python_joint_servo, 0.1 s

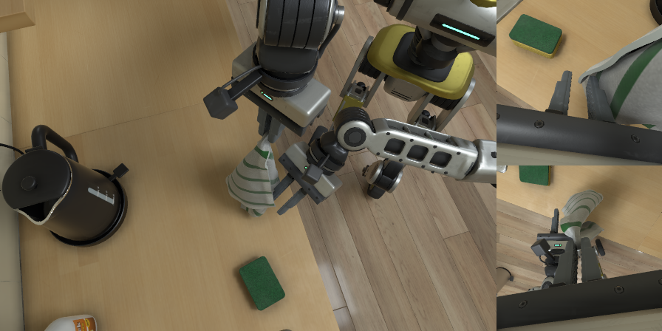R joints 127 20 -98 43 -72 113 36, 536 -214 1256, 10 0 -99, -20 -98 -2, 7. L joints 90 -6 -85 70 -130 68 60, 568 -163 1033, 66 -28 -70, -39 -92 0, 21. Torso joints 400. Camera 743 -134 1706, -30 -17 -94, -48 88 0
right.servo_j([2.211, 0.350, -1.715, 0.753, -1.252, 1.969, 0.634])
right.gripper.move(0.007)
left.servo_j([1.577, -0.112, -1.490, 1.222, -2.264, 1.190, 1.041])
left.gripper.move(0.021)
torso.move(0.400)

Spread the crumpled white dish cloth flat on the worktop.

right.gripper.move(0.005)
